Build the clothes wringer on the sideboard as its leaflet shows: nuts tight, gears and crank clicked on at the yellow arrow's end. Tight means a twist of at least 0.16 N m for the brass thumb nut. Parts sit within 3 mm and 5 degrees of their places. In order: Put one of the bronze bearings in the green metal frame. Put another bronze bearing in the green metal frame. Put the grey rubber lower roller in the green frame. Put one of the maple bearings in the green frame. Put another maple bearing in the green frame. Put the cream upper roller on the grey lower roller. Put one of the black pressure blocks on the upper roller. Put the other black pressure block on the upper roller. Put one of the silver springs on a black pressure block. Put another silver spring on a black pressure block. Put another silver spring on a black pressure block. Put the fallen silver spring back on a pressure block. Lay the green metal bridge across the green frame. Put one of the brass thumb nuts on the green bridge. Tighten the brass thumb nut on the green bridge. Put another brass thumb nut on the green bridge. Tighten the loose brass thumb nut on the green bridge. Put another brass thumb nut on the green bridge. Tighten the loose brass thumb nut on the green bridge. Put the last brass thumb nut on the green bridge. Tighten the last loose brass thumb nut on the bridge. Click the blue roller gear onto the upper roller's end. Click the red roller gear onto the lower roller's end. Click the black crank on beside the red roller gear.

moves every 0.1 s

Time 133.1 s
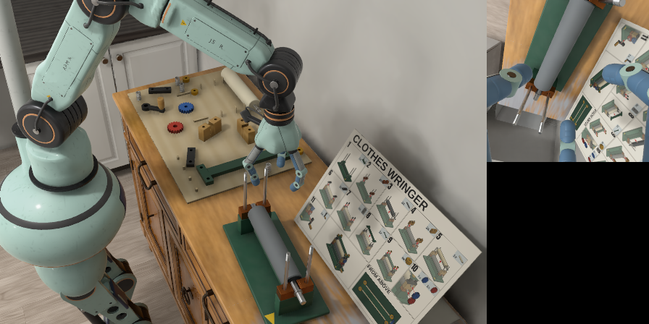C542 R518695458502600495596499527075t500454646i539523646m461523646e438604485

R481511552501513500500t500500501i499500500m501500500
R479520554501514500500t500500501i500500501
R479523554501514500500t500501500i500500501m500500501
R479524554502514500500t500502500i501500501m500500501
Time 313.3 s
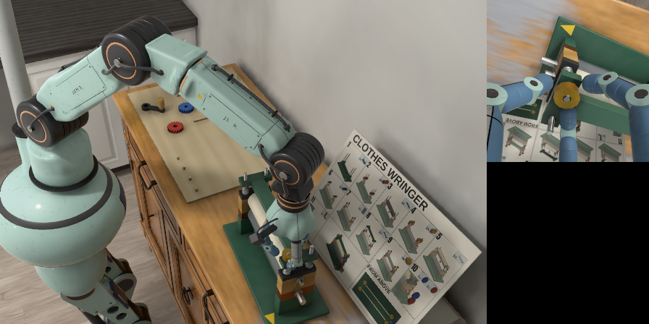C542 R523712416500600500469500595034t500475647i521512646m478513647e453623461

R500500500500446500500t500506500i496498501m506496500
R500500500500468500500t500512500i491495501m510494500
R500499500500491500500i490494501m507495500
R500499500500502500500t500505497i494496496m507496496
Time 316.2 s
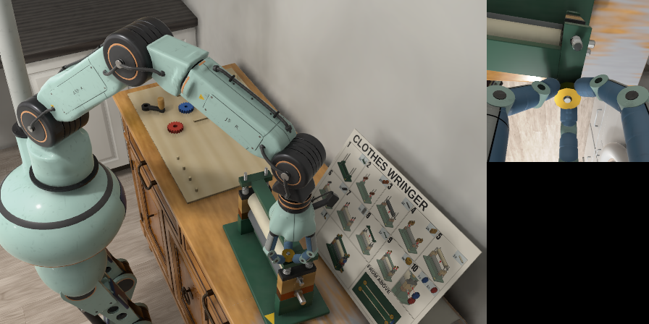C542 R523713416500600500486500401019t500483645i515507645m485510646e454623461

R498499500500557500500
R498498500500557499500i476494487m521479482
R498498500500558500500
R498499500500558500500
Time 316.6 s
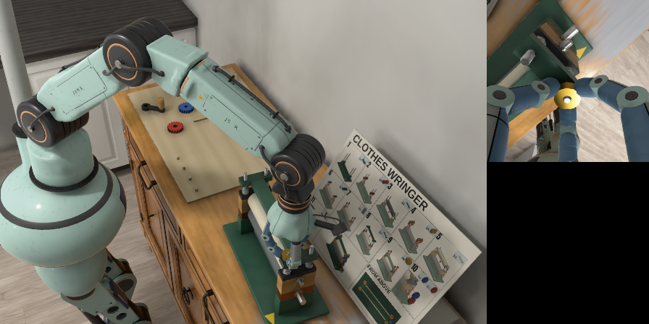C542 R523713415500600500415500447019t500482645i514508645m484509646e454623461

R498499500500558500500
R498498501500557500500i478495488m523481482
R498498501500554500500t500515493i484494492m519486488
R499498501500535500500t500505498i495498498m507495497
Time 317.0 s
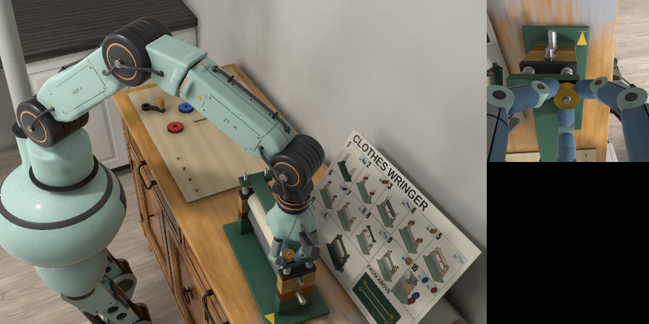C542 R523713415500600500403500524019t500482646i513509645m483508646e453623461

R499499501500511500500t500499500i501500500m500501500
R500499501500480500500t500497500i503501500m498502500
R500499501500455500500t500496499i504502499m496502499
R500500501500444500500
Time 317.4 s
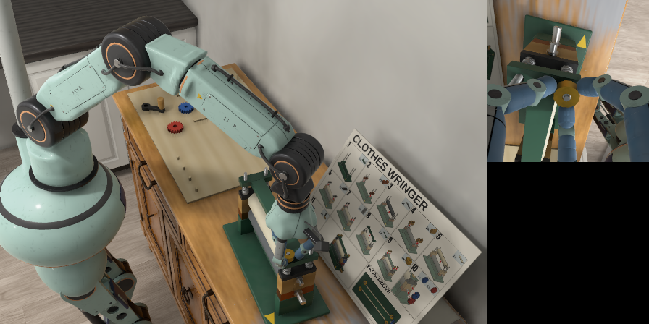C542 R523712416500600500401500485027t500478646i517510645m480510646e453623461

R500500500500441500500i502501500
R500500500500441500500m499501500
R500500500500441500500t500500501i502501501m499501501
R500500500500441500500t500499501i503502501m499502501
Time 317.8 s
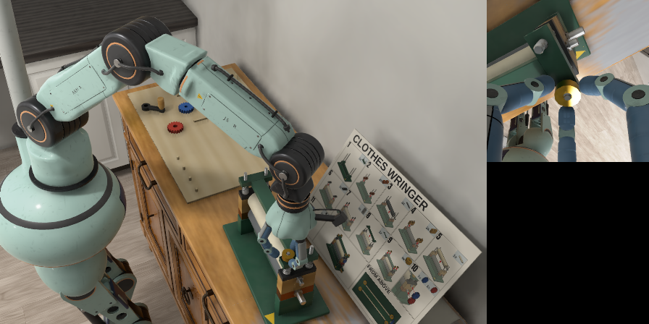C542 R523712416500600500450500413030t500477646i519511645m478511646e453623461

R500500500500441500500
R500500500500442500500t500498500
R500500500500442500500i502501501
R500500500500441500500
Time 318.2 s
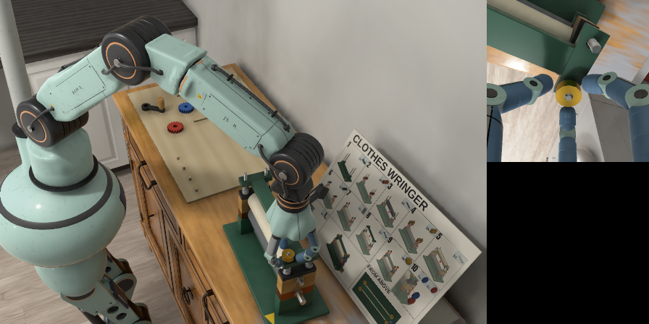C542 R523712416500600500535500406034t500475646i521512646m478512647e453623461

R500500500500441500500
R500500500500441500500
R500500500500441501500
R500500500500442501500
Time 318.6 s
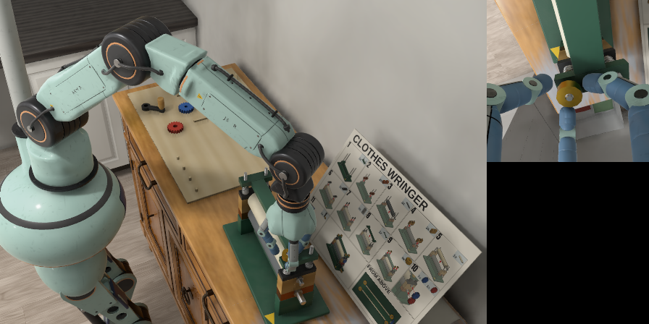C542 R523712416500600500595500468035t500474646i522513647m478512647e453623461

R500501501500441500500
R500500501500442500500
R500500500500441500500
R500500500500441500500
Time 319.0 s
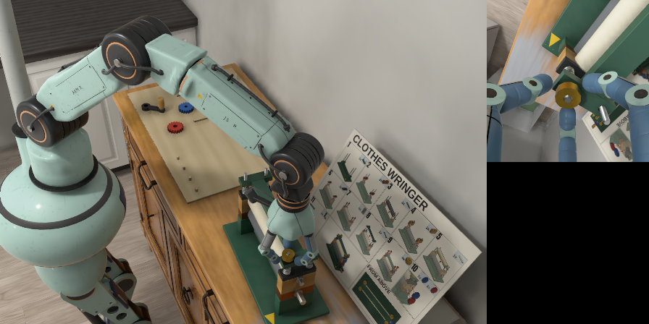C542 R523712416500600500585500553035t500474646i522513647m478512647e453623461

R500500500500441500500
R500500500500441500500
R500500499500441500500
R500500499500441500500
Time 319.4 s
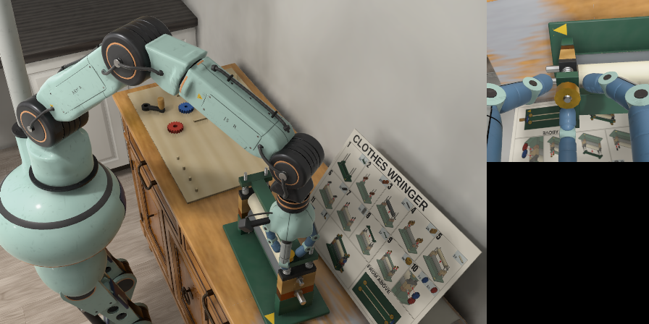C542 R523712416500600500513500599035t500474646i522513647m478512647e453623461

R500500500500441500500
R500500501499442500500
R500499501499446500500t500505501i495497500m505497500
R500499500500468500500t500511501i489494500m511494500
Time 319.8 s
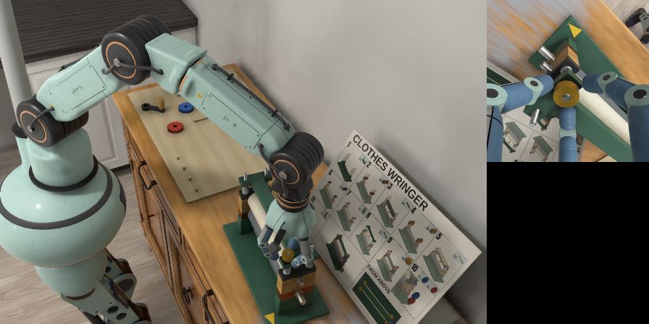C542 R523712416500600499437500578031t500477647i520512647m480511647e453623461

R500500499500491500500t500511500
R500501499500502500500t500503499i495497498m505497498
R499501500500504500500t500509494i488493492m514492491
Rt500517490i479488485m523486484
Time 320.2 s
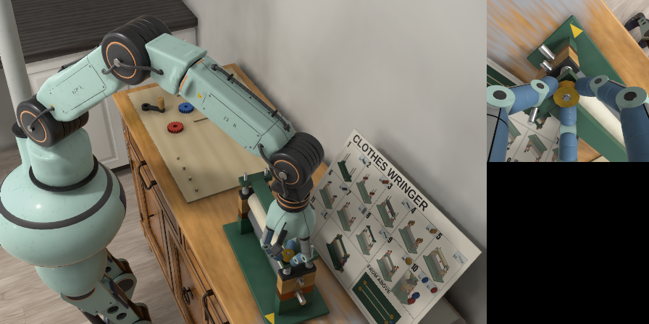C542 R523712416500600500438500578020t500481646i514508646m484509647e453623461

R500500500500502500500t500520488i477487483m525485482
Ri478488484
Rt500514493i485491491m517488489
R500499499500504500500t500513494i486491492m516488490
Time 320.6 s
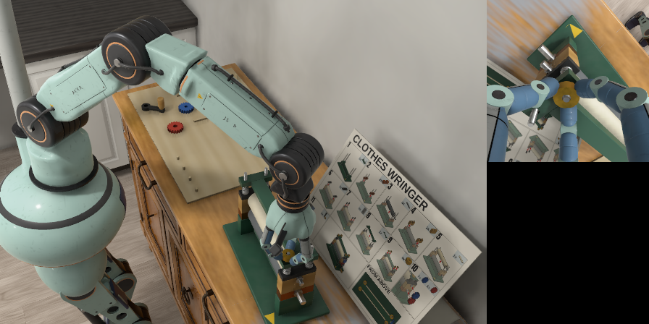C542 R523712416500600500439500579019t500482646i514508645m485509646e453623461

R500499499500524500500
R500499500500546500500i486491491
R500500499500555500500t500515492i483489489m519486487
R500500499500558500500t500517491i481488487m521485485
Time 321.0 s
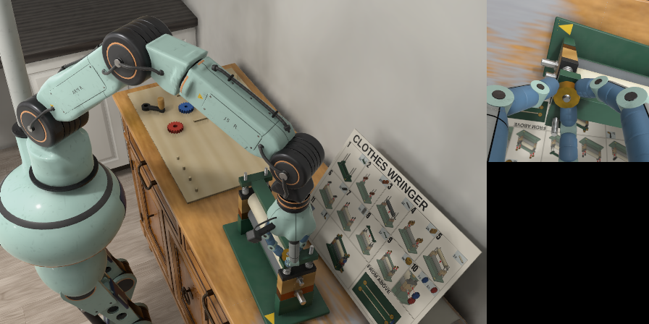C542 R523712416500600500501500600019t500482646i514508645m485509646e453623461

R500500499500558500500t500519490i478487485m523483483
R499499499500558500500
R499499499500558500500
R499499499500558500500i479486485
